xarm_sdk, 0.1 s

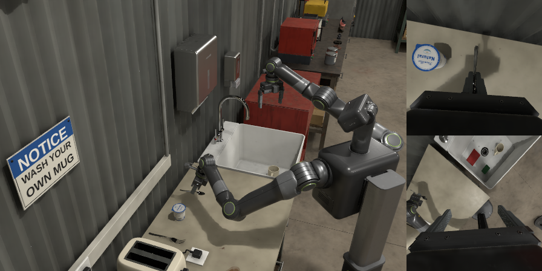R 597 87 493, 0 0 -100, 0 -100 0, 110. L 569 541 88, 24 29 -93, 77 -64 0, 5. Camera -888 1104 1386, 78 -34 -52, -40 -92 -1
right.set_servo_cartesian([597.1, 87.2, 492.7, 179.8, 0.2, 0.0])
right.set_gripper_position(850)
left.set_servo_cartesian([568.7, 540.7, 87.9, -179.8, -21.8, 50.1])
left.set_gripper_position(40)

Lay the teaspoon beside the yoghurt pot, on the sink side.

right.set_servo_cartesian([597.2, 87.3, 492.5, 179.8, 0.3, -0.1])
left.set_servo_cartesian([591.0, 538.8, 70.3, -180.1, -22.1, 45.8])
left.set_gripper_position(42)
